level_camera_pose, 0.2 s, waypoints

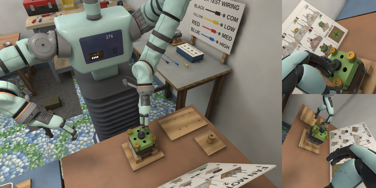R -275 452 325, 0 100 0, 100 0 -8, 65, tips 12 1 104, 20 78 105, 5 79 105. L -13 522 430, -1 100 0, -6 0 100, 29, tips 13 -18 105, 20 -60 105, 6 -59 105. Base. Camera 664, -3 66 75, 100 5 0
R431613331500600500600500492065t500500500i500500500m500500500 L497630358499600500494500600029t500500500i500500500m500500500 B500500500

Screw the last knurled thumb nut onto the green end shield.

R431613331500600500600500491065i500501500 L497626358500600500441500581030t500501500
